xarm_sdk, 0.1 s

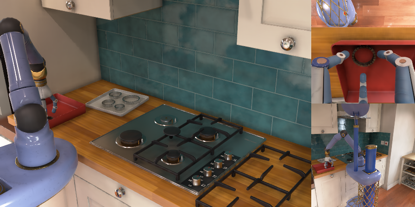R 329 351 43, 0 0 -100, 50 87 0, 76, tips 0 -46 146, 40 23 146, -40 23 147. Base. Camera -596 -1206 882, 67 61 -42, 66 -75 -3
arm.set_servo_cartesian([328.6, 350.7, 42.9, 180.0, 0.0, 150.2])
arm.set_gripper_position(455)
arm.move_thumb(0.0, -45.9, 146.1)
arm.move_index(40.2, 23.2, 146.2)
arm.move_middle(-39.7, 23.0, 146.5)
base.move(0.0, 0.0, 0.0)

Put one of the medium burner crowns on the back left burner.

arm.set_servo_cartesian([354.2, 343.6, 74.0, 179.9, 0.1, 148.9])
arm.set_gripper_position(483)
arm.move_thumb(0.0, -48.9, 146.1)
arm.move_index(41.3, 23.8, 146.2)
arm.move_middle(-41.7, 24.0, 146.5)
base.move(0.0, 0.1, 0.0)
